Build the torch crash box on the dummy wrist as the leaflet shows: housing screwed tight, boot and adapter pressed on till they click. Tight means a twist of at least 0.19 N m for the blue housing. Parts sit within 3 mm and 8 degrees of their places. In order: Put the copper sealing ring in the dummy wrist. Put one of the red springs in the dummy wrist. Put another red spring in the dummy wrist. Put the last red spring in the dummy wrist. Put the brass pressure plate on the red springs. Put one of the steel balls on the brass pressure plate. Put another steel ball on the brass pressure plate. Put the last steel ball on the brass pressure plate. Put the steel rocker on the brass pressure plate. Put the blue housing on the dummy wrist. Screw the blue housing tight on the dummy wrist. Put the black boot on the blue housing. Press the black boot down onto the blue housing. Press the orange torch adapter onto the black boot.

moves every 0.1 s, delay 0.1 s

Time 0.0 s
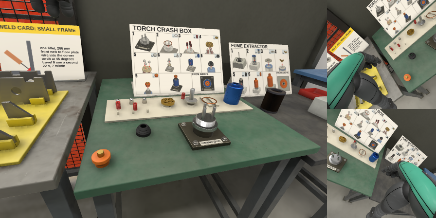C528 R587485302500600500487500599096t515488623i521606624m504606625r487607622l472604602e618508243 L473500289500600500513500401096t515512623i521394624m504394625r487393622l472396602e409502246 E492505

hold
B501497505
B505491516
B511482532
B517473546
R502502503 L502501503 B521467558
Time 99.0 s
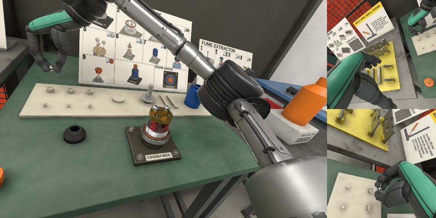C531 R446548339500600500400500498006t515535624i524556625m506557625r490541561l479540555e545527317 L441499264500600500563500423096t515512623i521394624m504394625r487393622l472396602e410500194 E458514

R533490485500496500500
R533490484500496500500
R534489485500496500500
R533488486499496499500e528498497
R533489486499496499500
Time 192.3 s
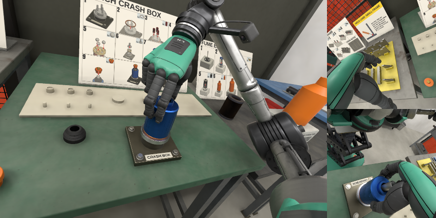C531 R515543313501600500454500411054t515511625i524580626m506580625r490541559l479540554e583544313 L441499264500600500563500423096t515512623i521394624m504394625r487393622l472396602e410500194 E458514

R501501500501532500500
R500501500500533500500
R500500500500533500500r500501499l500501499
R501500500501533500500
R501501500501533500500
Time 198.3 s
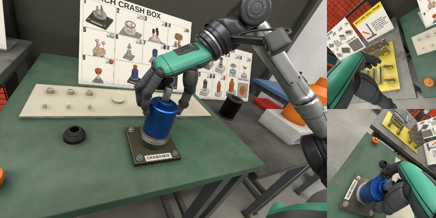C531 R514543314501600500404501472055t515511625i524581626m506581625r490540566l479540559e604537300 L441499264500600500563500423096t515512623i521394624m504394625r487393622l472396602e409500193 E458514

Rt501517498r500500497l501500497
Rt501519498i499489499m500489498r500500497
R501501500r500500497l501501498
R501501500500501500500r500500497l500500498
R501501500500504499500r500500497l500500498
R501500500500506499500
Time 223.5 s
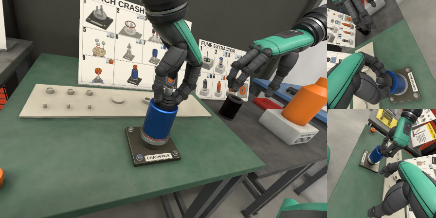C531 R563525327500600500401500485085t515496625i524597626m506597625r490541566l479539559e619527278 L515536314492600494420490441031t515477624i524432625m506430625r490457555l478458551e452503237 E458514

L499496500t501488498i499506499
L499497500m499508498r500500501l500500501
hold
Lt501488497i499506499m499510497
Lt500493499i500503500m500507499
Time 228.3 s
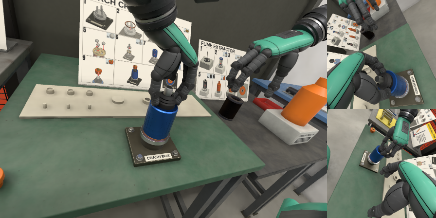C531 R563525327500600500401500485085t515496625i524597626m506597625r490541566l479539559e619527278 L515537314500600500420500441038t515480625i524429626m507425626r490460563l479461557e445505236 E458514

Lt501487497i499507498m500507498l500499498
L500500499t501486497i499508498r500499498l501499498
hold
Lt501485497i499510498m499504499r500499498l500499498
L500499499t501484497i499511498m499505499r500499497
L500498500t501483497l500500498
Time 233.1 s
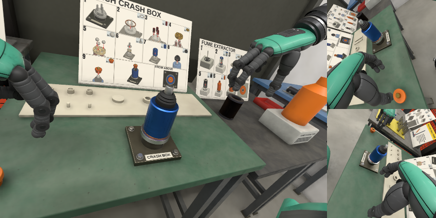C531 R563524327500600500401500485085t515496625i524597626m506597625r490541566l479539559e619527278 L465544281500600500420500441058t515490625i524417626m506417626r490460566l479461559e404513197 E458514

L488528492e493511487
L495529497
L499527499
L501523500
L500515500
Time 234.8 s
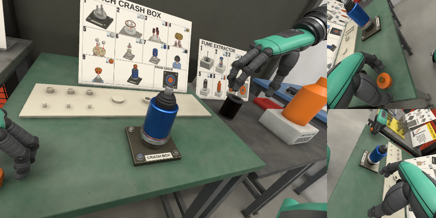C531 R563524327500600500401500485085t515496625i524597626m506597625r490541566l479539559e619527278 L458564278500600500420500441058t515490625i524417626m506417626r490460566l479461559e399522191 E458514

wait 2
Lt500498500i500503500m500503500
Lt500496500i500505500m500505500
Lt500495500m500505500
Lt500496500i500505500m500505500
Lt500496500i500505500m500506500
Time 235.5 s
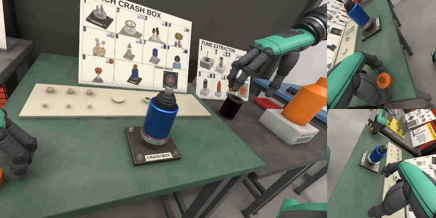C531 R563524327500600500401500485085t515496625i524597626m506597625r490541566l479539559e619527278 L458564278500600500420500441051t515487625i524421626m506421626r490460566l479461559e399522191 E458514

Lt500496500i500505500m500505500
Lt500496500i500506500m500506500
Lt500495500i500506500m500506500
Lt500495500i500506500m500506500
Lt500495500i500506500m500506500
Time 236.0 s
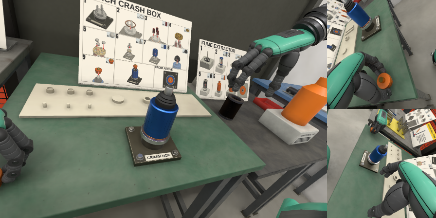C531 R563524327500600500401500485085t515496625i524597626m506597625r490541566l479539559e619527278 L458564278500600500420500441035t515481625i524430626m506431626r490460566l479461559e399522191 E458514

Lt499500500i500506500m500501500
Lt500492498i499504499m500504498r500500499
Lt501482496i499506498m500507497r500500497l500499498
Lt502478495i499507498m500508497l501500497
Lt501484497i499507498m500507498r500500497l501500497
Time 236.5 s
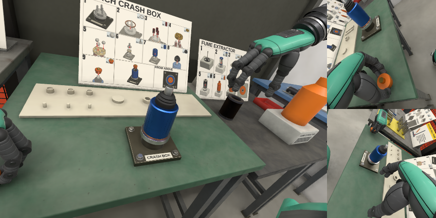C531 R563525327500600500401500485085t515496625i524597626m506597625r490541566l479539559e619527278 L458564278500600500420500441031t515479624i524433626m506433625r490460565l479461559e399522191 E458514

Lr500500497l501500497
Lt501484496m500508497
Li499508498r500500497l500500498
Lt502483496r500500497l500500498
hold
Lt502482496r499499498l500499498
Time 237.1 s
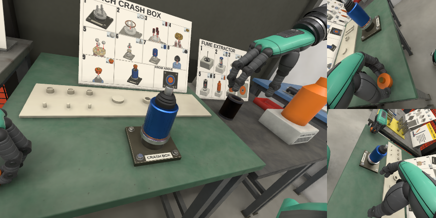C531 R563524327500600500401500485085t515496625i524597626m506597625r490541566l479539559e619527278 L458564278500600500420500441031t515478624i524433626m506433625r491460560l480461554e399522191 E458514

L500498500r499499498
L500493500t501481496i498509498m499509497
L501486500t501481495i498509497r500499499l500499499e502492500
L502478500
L505473502
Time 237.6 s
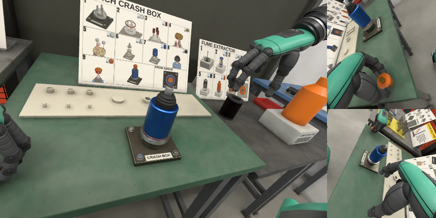C531 R563525327500600500401500485085t515496625i524597626m506597625r490541566l479539559e619527278 L458562278500600500420500441030t516478624i523432626m506433625r490459557l479460552e400521191 E458514

L511472506t501480495i499510497m500509496r500499499l500499500
L518472512
L522473515t501479495i499511497m500510496r500499499e512483520
L523474516
L525475517501499500500
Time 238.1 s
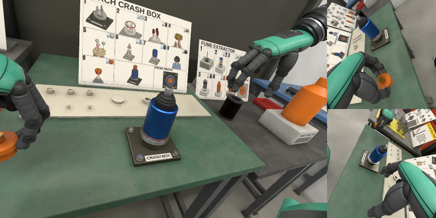C531 R563525327500600500401500485085t515496625i524597626m506597625r490541566l479539559e619527278 L463549281500600500420500441030t516478624i524433625m505433625r490458556l478458551e404515198 E458514

L527477517
L527476515e519483520
L526475513
L527475513
L527475514
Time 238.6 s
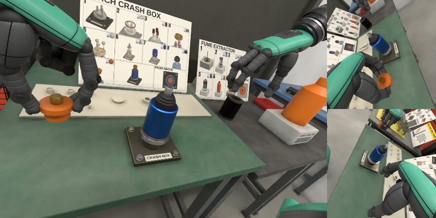C531 R563525327500600500401500485085t515496625i524597626m506597625r490541566l479539559e619527278 L478534291500600500420500440030t516478624i524433625m505433625r490458556l478458551e413506210 E458514

L525475516e525486519
L524476517
L526479517
L529484516
L531489516e530492518
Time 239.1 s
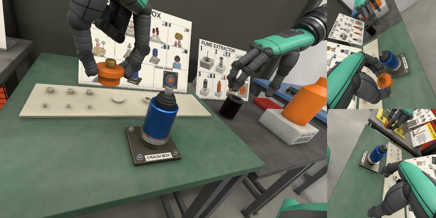C531 R563525327500600500401500485085t515496625i524597626m506597625r490541566l479539559e619527278 L492522299500600500420500440030t516478624i524433625m505433625r490458556l478458551e427499221 E458514

L532494518
L531498520
L530501520e533500517
L526502519
L522503515
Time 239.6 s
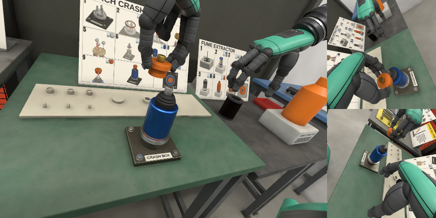C531 R563525327500600500401500485085t515496625i524597626m506597625r490541566l479539559e619527278 L509519309500600500420500440030t516478624i524433625m505433625r490458556l478458551e444497231 E458514

L513507508
L505511503
L500509500
hold
hold
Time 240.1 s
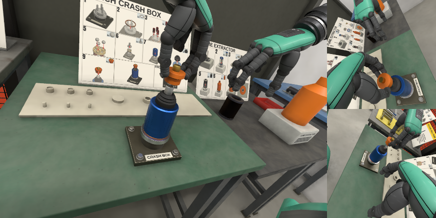C531 R563524327500600500401500485085t515496625i524597626m506597625r490541566l479539559e619527278 L515523313500600500420500440030t516478624i524433625m505433625r490458556l478458551e450499234 E458514

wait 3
L500500500
hold
L500501501
L500502501
L500502501
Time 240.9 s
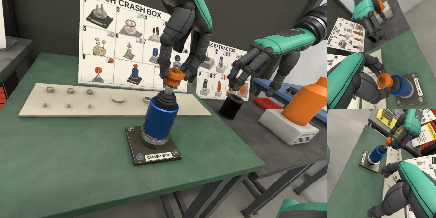C531 R563524327500600500401500485085t515496625i524597626m506597625r490541566l479539559e619527278 L515523314500600500420500440030t516478624i524433625m505433625r490458556l478458551e450500234 E458514

L500502500
L500502499t500479494m501509497
L500502499
L500502500
L500503500
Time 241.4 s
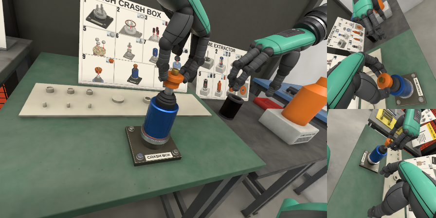C531 R563524327500600500401500485085t515496625i524597626m506597625r490541566l479539559e619527278 L515525314500600500420500440030t515478624i524433625m506433625r490458556l478458551e449500235 E458514

L500503499
L500503499
L500503500
L500504501
L500504501t503479495
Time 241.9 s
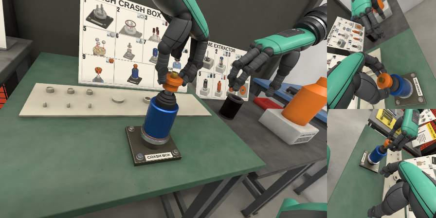C531 R563524327500600500401500485085t515496625i524597626m506597625r490541566l479539559e619527278 L515526314500600500420500440030t514478624i524433625m507433625r490458556l478458551e449501235 E458514

L500500500
hold
hold
hold
hold
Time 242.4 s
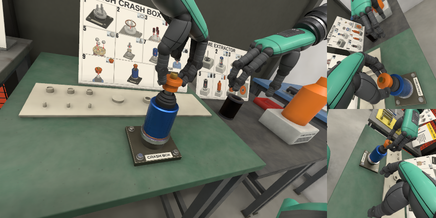C531 R563524327500600500401500485085t515496625i524597626m506597625r490541566l479539559e619527278 L515526314500600500420500440030t515478624i524433625m507433625r490458556l478458551e449501235 E458514

hold
Li498512497
L501501500t503474493i498514496m499512496
L501503499t503474492
L500504499m499512495
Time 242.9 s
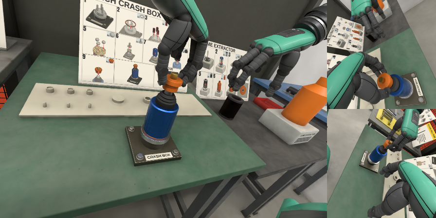C531 R563524327500600500401500485085t515496625i524597626m506597625r490541566l479539559e619527278 L515526314500600500420500440030t515478624i524433625m506433625r490458556l478458551e449501235 E458514

L500505500
hold
L500505500
hold
L500505500
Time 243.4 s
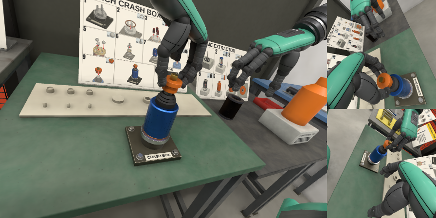C531 R563524327500600500401500485085t515496625i524597626m506597625r490541566l479539559e619527278 L515527314500600501420501440029t515478624i524433625m506433625r490458556l478458551e448501235 E458514

hold
hold
L500505500
hold
hold
L500506500
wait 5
L500506500
L500507500
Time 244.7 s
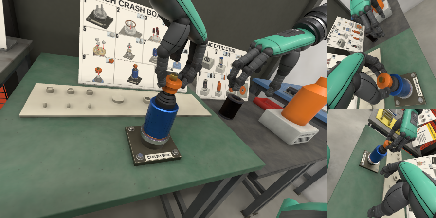C531 R563524327500600500401500485085t515496625i524597626m506597625r490541566l479539559e619527278 L515527314501600501420501440029t515478624i524433625m506433625r490458556l478458551e448501235 E458514

hold
L500507501
L500508501
Li497514496m500511497
L500507501
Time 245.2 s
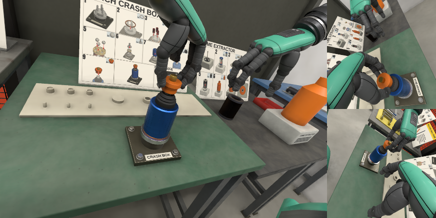C531 R563524327500600500401500485085t515496625i524597626m506597625r490541566l479539559e619527278 L515528314501600501420501440029t515478624i524433625m506433624r490458556l478458551e448502235 E458514

hold
L500506500
hold
L500507500
hold
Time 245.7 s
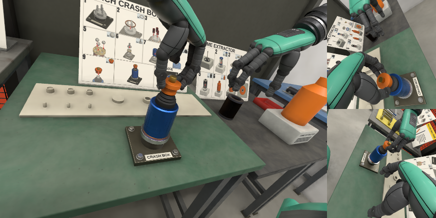C531 R563524327500600500401500485085t515496625i524597626m506597625r490541566l479539559e619527278 L515528314501600501420501440030t515478624i523433625m506433625r490458556l478458551e447502235 E458514

L500508501
hold
hold
hold
L500505501
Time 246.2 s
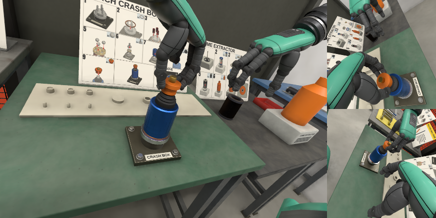C531 R563524327500600500401500485085t515496625i524597626m506597625r490541566l479539559e619527278 L515528314501600501420501440030t515478624i523433625m506433625r490458556l478458551e447502235 E458514

L500503501
L501500501
L500497500
L500495500
L500494500
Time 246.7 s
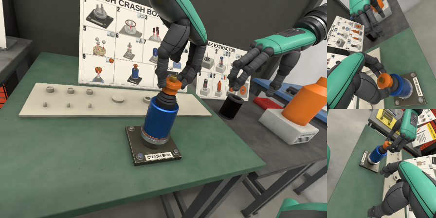C531 R563524327500600500401500485085t515496625i524597626m506597625r490541566l479539559e619527278 L515528314500600500420500440030t516478624i523433625m506433625r490458556l478458551e448502235 E458514

L500494500
L500496499
L500497499
L500498499
hold
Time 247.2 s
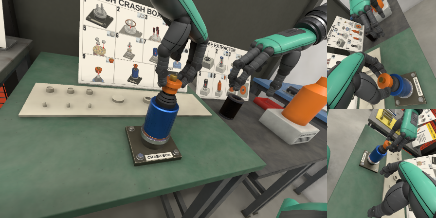C531 R563524327500600500401500485085t515496625i524597626m506597625r490541566l479539559e619527278 L515527314500600500420500440030t516478624i523433625m506433626r490458556l478458551e448502235 E458514

L500499499
hold
hold
L500500500
Lt501474492i498515495
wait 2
Lt500483496i499510497m500507497
L500499499t500496499i500502499m500502499
Lt500501500i500499500m500499500
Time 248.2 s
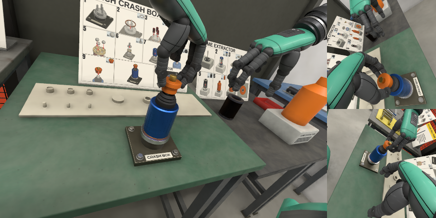C531 R563524327500600500401500485085t515496625i524597626m506597625r490541566l479539559e619527278 L515528314500600500420500440030t516478624i523433625m506433626r490458556l478458551e448502235 E458514

Lt501501500i500498500m500499500
Lt501501500i500498500m500498500
Lt500502500i500498500m500498500
Lt500506500i500493500m500491500r500501502l500501501
Lt499510500i500488500m500487500r500503503l500502504
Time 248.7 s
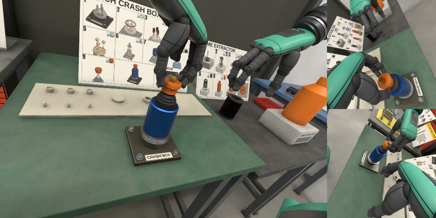C531 R563524327500600500401500485085t515496625i524597626m506597625r490541566l479539559e619527278 L515527314500600500420500440035t516481624i524430625m506431626r490458556l478458551e448502235 E458514

Lt499514500i500484500m500483499r500502506l500501503
Lt500516500i500483500m501483499r500501504l501501505
Lt500516500i500483500m501483499r500500503
Li500488500r500500502l501501504
Lm500494500r500500502
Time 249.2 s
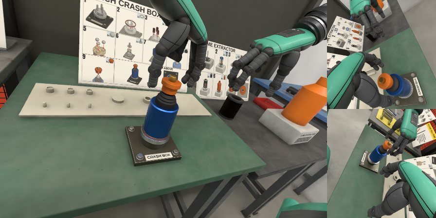C531 R563524327500600500401500485085t515496625i524597626m506597625r490541566l479539559e619527278 L515527314500600500420500440078t515500624i524407626m506407625r490460562l479460557e448502235 E458514

Lr500500502l500500502
L500498500r500500502
L500493500r500500502
L500485500
L500477500
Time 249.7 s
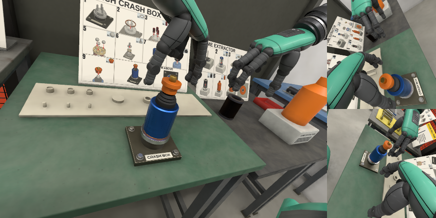C531 R563524327500600500401500485085t515496625i524597626m506597625r490541566l479539559e619527278 L515525314500600500420500440090t515506624i524401625m506401625r490460565l479461559e449501235 E458514

L497473498
L488477491500498500500
L479485484500496500500e480489485
Re500500500 L471491480500495500500
L468495478500495500500
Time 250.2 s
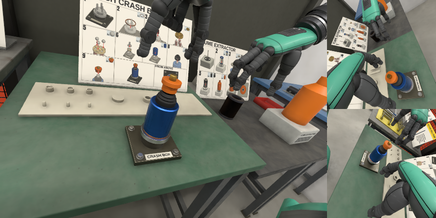C531 R563524326500600500401500485085t515496625i524597626m506597625r490541566l479539559e619526278 L509514310500600501422500437090t515506624i524401625m506401625r490460566l479461559e448496232 E458514

L468495477500494500500
L469496477499494500500
L469495477499494500500
L469495477499494500500e474497474
L468495477499494500500
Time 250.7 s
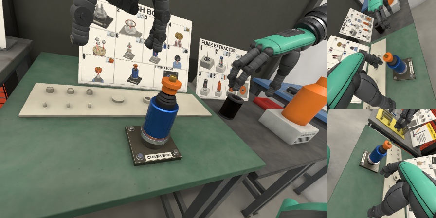C531 R563524327500600500401500485085t515496625i524597626m506597625r490541566l479539559e619527278 L493513299500600501429501430090t515506624i524401625m506401625r490460566l479461559e430495219 E458514

L468494478499495501500
L468495479500495501500e481501474
L468494479500494500500
L471493479499494500500
L476493481499496500500
